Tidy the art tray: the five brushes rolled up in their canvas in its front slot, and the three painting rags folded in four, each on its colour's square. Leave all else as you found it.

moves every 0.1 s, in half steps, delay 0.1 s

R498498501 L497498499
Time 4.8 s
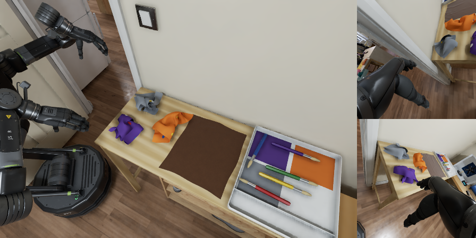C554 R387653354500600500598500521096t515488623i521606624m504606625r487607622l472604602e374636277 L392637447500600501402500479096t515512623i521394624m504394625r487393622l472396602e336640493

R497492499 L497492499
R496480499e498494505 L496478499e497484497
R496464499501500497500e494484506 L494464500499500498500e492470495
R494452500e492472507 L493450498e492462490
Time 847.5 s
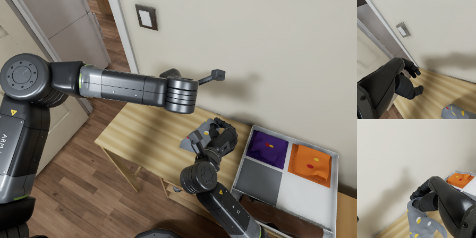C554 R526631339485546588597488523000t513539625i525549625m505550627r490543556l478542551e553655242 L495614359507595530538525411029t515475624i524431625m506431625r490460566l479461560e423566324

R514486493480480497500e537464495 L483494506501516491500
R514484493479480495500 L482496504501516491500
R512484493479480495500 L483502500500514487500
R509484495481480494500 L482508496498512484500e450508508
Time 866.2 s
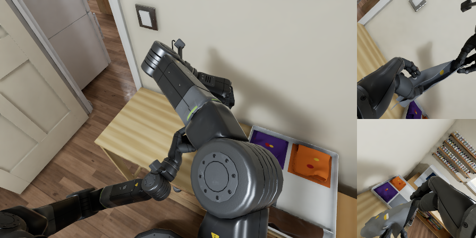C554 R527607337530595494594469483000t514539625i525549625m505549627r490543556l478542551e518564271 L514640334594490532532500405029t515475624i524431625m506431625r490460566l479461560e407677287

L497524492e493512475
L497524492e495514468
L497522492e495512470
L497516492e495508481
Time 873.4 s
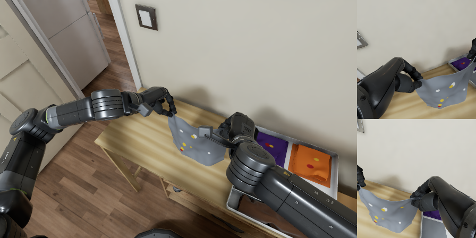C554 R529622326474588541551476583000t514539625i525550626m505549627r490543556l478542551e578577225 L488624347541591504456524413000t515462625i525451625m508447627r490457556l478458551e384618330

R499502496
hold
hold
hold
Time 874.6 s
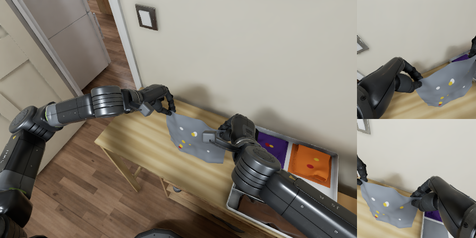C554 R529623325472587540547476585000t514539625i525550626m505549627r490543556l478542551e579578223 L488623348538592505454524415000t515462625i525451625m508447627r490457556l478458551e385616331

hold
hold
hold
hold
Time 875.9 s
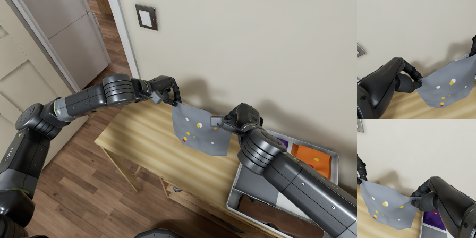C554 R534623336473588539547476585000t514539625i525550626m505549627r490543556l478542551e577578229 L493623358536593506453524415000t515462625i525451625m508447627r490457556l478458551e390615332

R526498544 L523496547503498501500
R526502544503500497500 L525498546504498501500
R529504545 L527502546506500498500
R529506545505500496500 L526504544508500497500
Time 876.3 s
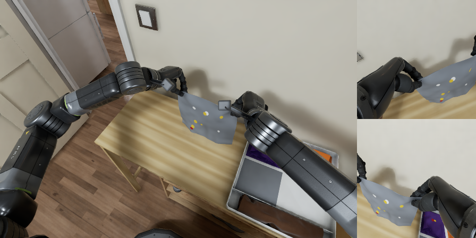C554 R540623346475588539546475585000t514539625i525550626m505549627r490543556l478542551e575578234 L499623369535593508453525415000t515462625i525451625m508447627r490457556l478458551e397614333

R528506543507502495500e489510527 L524506542507500495500
R523506541e487508528 L522506539505500496500
R520504537506500498500e487510528 L521508535505498496500
R515504529 L516504526
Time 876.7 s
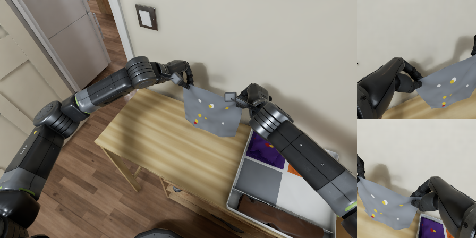C554 R547625356477588542546472584000t514539625i525550626m505549627r490543556l478542551e572580241 L505625379537592511454529416000t515462625i525451625m508447627r490457556l478458551e403615334

R511502517504500499500 L509502518504500499500
R505496507 L503496509
R502496499
hold
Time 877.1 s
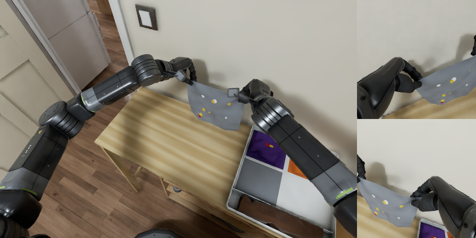C554 R549626361477587544545469584000t514539625i525550626m505549627r490543556l478542551e571582244 L507626384538592514454531417000t515462625i525451625m508447627r490457556l478458551e406615334

hold
hold
hold
hold
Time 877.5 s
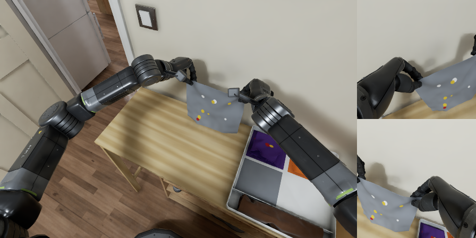C554 R549625361477587544545469584000t514539625i525550626m505549627r490543556l478542551e571582244 L507625384538591514454532417000t515462625i525451625m508447627r490457556l478458551e406615334

hold
hold
hold
R494506489 L494504489
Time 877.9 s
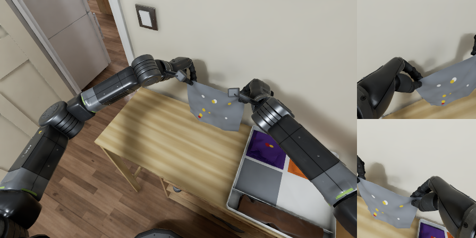C554 R549625361477587544546469584000t514539625i525550626m505549627r490543556l478542551e571582244 L507626384538591514454532417000t515462625i525451625m508447627r490457556l478458551e406615334

R489514483 L489512481
R484522474 L486520473
R482526468500502500500 L482526468
R480528467 L481528466498500501500e473514495
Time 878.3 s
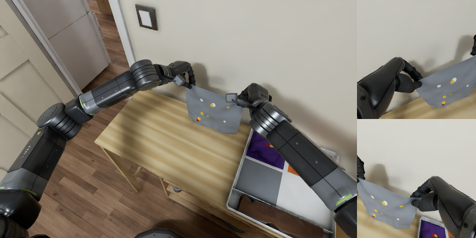C554 R547629358478587544546469584000t514539625i525550626m505549627r490543556l478542551e572583242 L505628381538591514454532417000t515462625i525451625m508447627r490457556l478458551e403618333

R479528465 L481528464e473512495
R481526464 L481524464e475514494
R482524462 L478526463498500501500e475516494
R482520462 L481522464
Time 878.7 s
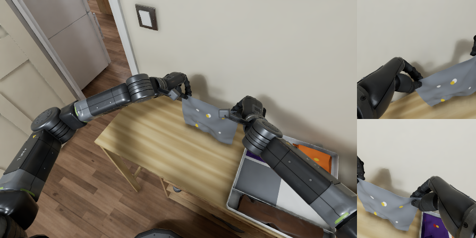C554 R543635351478587545546469583000t514539625i525550626m505549627r490543556l478542551e576587238 L501635374538592514454531417000t515462625i525451625m508447627r490457556l478458551e397621332

R480520463 L481522464
R479522465498500501500e508508487 L478522463
R479524465 L478524463498500501500
R478524463 L478524463
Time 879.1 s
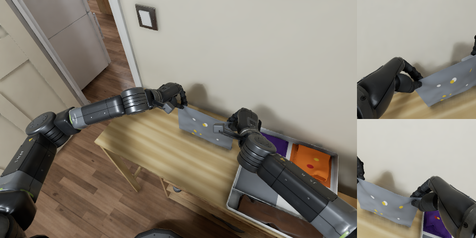C554 R540640343478587544546470583000t514539625i525550626m505549627r490543556l478542551e578590234 L497640366538592513455531416000t515462625i525451625m508447627r490457556l478458551e391624330

R480524463498500501500 L481522464
R481522464 L483524464498500501500
R481524464497500499500 L480526463
R481524464 L479526465499500503500
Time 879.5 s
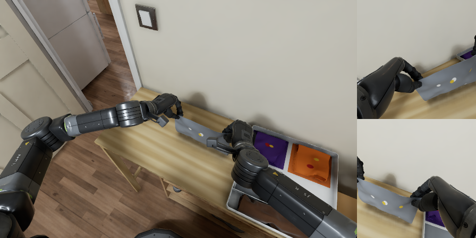C554 R535646335478587543547470583000t514539625i525550626m505549627r490543556l478542551e580594231 L493646359538592512455530416000t515462625i525451625m508447627r490457556l478458551e386628328

R479526465496500499500e504508492 L479524465499500503500e482504492
R480526467e501506497 L478524463499500503500
R480524467497500499500 L478524463499500503500
R479524465497500499500 L478526463497500503500
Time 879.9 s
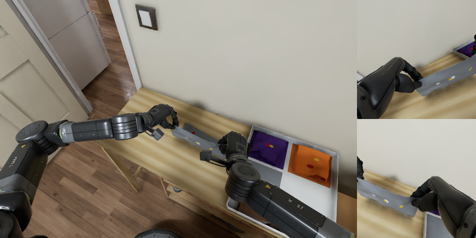C554 R531651328478588542547472584000t514539625i525550626m505549627r490543556l478542551e581597230 L489651351536592512454528416000t515462625i525451625m508447627r490457556l478458551e381630326

R479520465497500499500 L480522463
R478522463496500499500 L482522462499500503500
R478522463496500499500 L481522464497500503500
R481522464494500500500e498510501 L481522466497500503500
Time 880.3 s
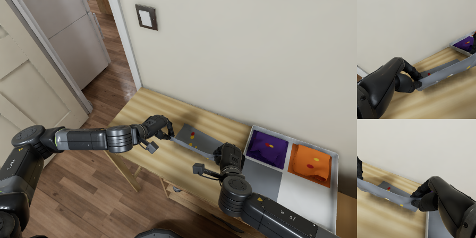C554 R527657321479589540547474584000t514539625i525550626m505549627r490543556l478542551e581600229 L484657343535593510454527415000t515462625i525451625m508447627r490457556l478458551e378632324

R481524464494500500500e500506500 L481522466495500504500
R480524463494500500500e500508500 L481522464495500504500
R483524464492500501500e498512501 L481522464495500504500
R483522466492500503500e498508501 L482522468495500504500
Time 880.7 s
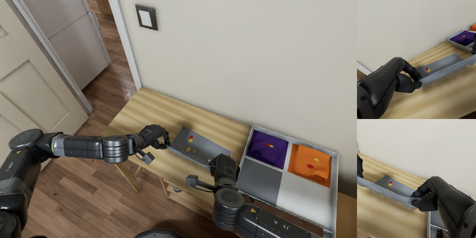C554 R523662313479591536547477585000t514539625i525550626m505549627r490543556l478542551e582602228 L480662336532594507453523414000t515462625i525451625m508447627r490457556l478458551e375634322

R485518469494500502500 L485518471495500504500
R487512477496500499500 L487514477495500504500
R490508484 L490508484
R495504491498500501500
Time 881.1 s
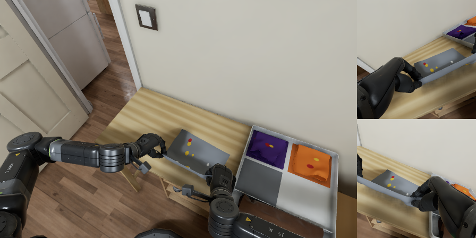C554 R520667307479592532547481586000t514539625i525550626m505549627r490543556l478542551e582604228 L477667330530595504453518414000t515462625i525451625m508447627r490457556l478458551e373636320

R499500496
hold
hold
R505498507498502501500 L505498507499500503500
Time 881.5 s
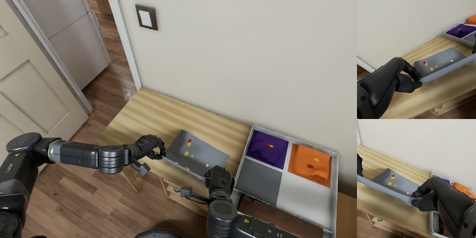C554 R519667306478593531547482586000t514539625i525550626m505549627r490543556l478542551e582605228 L476667329529596504453518414000t515462625i525451625m508447627r490457556l478458551e372636320

R510496516494502502500 L510496516495502504500
R513494523492504503500 L518494527493504505500
R516494526491504505500 L522494532493504505500e523486515
R519496529491504505500 L523498534493504505500e525486516
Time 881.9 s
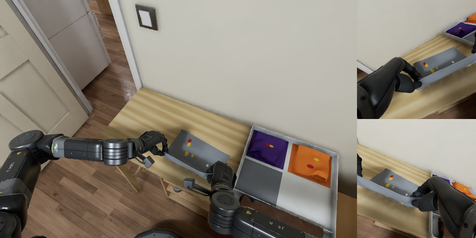C554 R521667309477593527550487586000t514539625i525550626m505549627r490543556l478542551e581603230 L479667333527596499451513414000t515462625i525451625m508447627r490457556l478458551e375635321

R519498529491504503500 L523500534491504505500
R518504527491504503500 L522502532491504505500
R517508528491504503500e490488520 L522506532491502505500
R517514528489504504500 L522512532491502505500
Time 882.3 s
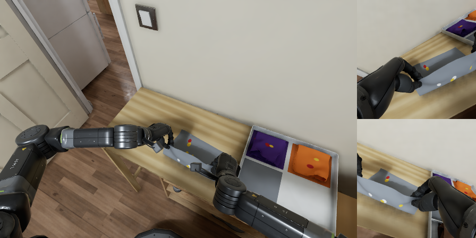C554 R525668316475594521552495585000t514539625i525550626m505549627r490543556l478542551e580601232 L484668341522597492448505415000t515462625i525451625m508447627r490457556l478458551e380633325

R517516528489502504500 L518514532492502507500
R516516526491502503500 L518514532492504507500
R515516524491504503500 L520516531494504506500
R515516524491504503500 L520516531494502506500
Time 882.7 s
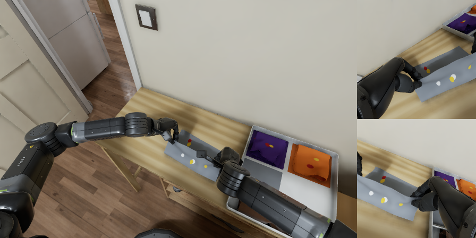C554 R529672322473595514554504584000t514539625i525550626m505549627r490543556l478542551e578600237 L488671348517597485446497416000t515462625i525451625m508447627r490457556l478458551e387632327

R515516524491502503500 L519518529492502507500
R515516524491502503500 L518518527492502507500
R515518524491502503500e485498524 L517518528494502506500
R513518525491500503500 L517518528494502506500
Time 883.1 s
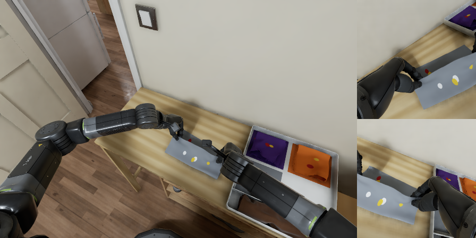C554 R532676328470595507556511582000t514539625i525550626m505549627r490543556l478542551e575600241 L492676354512597479445489417000t515462625i525451625m508447627r490457556l478458551e394632328

R515516524490500502500 L517518530494502506500
R514518521492502501500 L516518526494502506500
R511514519494502502500 L516516522495500504500
R510510516494502502500 L512512517497500503500
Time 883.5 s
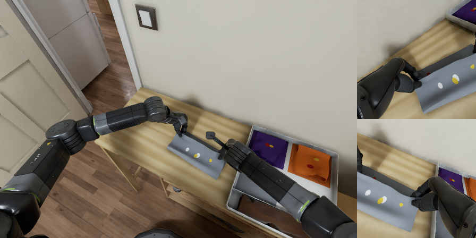C554 R535680333468595501556518581000t514540625i525550626m505549627r490543556l478542551e572601247 L496680361506596474444482419000t515462625i525451625m508447627r490457556l478458551e402632329

R506506511 L509508512497500503500
R501502504
R497500499500500500500 L500498500
hold
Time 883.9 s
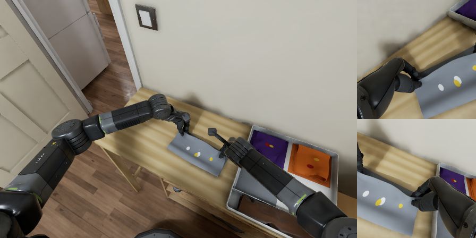C554 R536682335467595499556520580000t514540625i525550626m505549627r490543556l478542551e571602249 L497682363505596472445479419000t515462625i525451625m508447627r490457556l478458551e407632329

R499498498
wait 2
R503502501 L501502502
R503504503 L503506503
R503502501 L503504501
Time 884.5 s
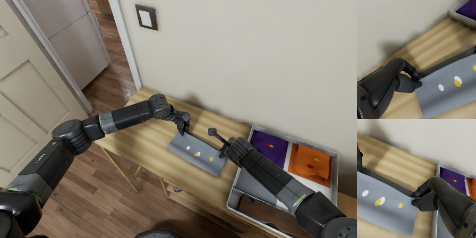C554 R536682335468595499556520580000t514540625i525550626m505549627r490543556l478542551e570603249 L498683363505596472445479419000t515462625i525451625m508447627r490457556l478458551e407632329

R500500500
hold
R499498498500498500500
R499496498
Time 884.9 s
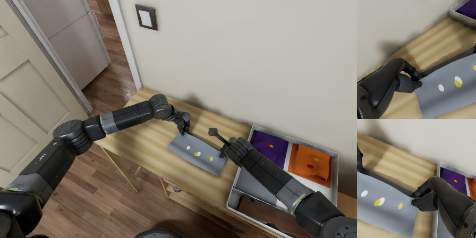C554 R537683336468595499556520580000t514540625i525550626m505549627r490543556l478542551e570603249 L498683364505596472445479419000t515462625i525451625m508447627r490457556l478458551e408633329

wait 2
R499498498t503517494 Lt502481493
Rt502509496i498498499m501497497r500500502l500500501 Lt501489496i498502499m498504497r500501502l501501501
Rt501496499i500510501m502510499r500499503l501498505 Lt501503499i499490501m499492499r500502506l501501503
Rt501486500i499515500m502519499r500498508 Lt501513499i499487500m499485499r500502505l501502507
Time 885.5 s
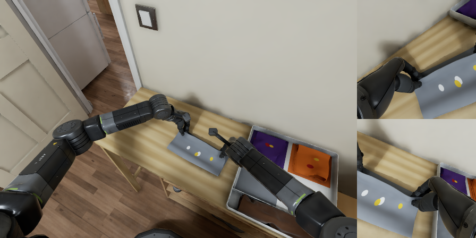C554 R537683336468595498556521581000t514540625i524551626m505550626r490542557l478542552e570603249 L498683364505596472445479419000t514462625i525449626m507446626r490458557l479458552e408633329

Rt500484500i500517500m501519499r500499505l501498506 Lt501515499i500483500m499484499r500502507
Ri500512499 Lt500512500i500487500m499490500r500501505l500501504
Rt500495500m500504500r500500502 Ll500501502
Rr500500502l500500502 Lt500501500
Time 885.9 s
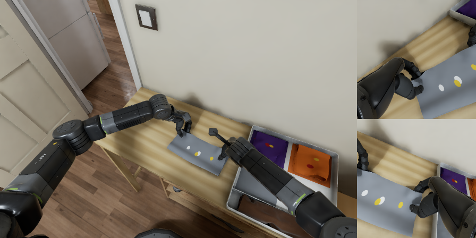C554 R537683335467595498556521581029t515525624i524568625m507570625r490541563l479539558e570603249 L498683364505596472445479419028t515475624i524432626m506431625r490460565l479460558e408633329

Rr500500502
Rr500500502 Ll500500501
L500496500i500501500
R503492503r500499501 L501490508501502497500
R509486507 L501480515
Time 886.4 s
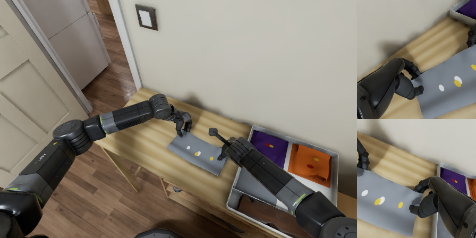C554 R537683336467595498556521581030t515524625i524569625m507569625r490541566l478539560e570603249 L498683364505596472445479419030t515476624i524431626m506431625r490460566l479461560e408633329

R512476510503498497500 L495468517505498496500
R509468507504494492500 L489460517508496493500e479484507
R508462505504490488500e498474501 L481456518509496490500e469482507
R506462504504488488500e497474503 L478456516509498490500
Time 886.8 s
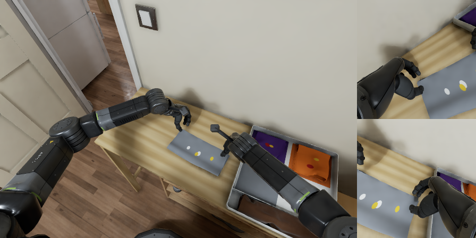C554 R539678338471596499554517583030t515524625i524569625m507569625r490540566l479539560e570601249 L497676368509597476445485418029t515476624i524432626m506431625r490460566l479461560e406630330

R505460507504488488500e498478501 L478454516509498490500
R503464503504488488500e498480501 L478458514507496491500
R490468502504484488500 L472462510508496493500
R479472501502480489500 L462466507509496495500
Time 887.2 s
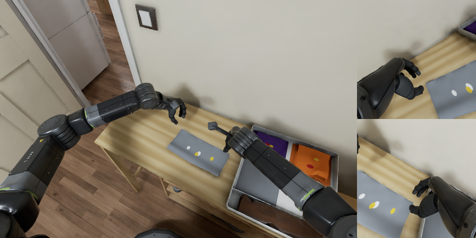C554 R541670339480598500547510588030t515524625i524569625m507569625r490540566l479539560e570596249 L492667372517597483446494416029t515476624i524432626m506431625r490460566l479461560e398627330

R470474500502478487500 L458470507509496495500
R468472499502478487500 L458472509509496495500
R470474498502478489500 L460472508509496497500
R470474500504478488500 L462472505508496497500
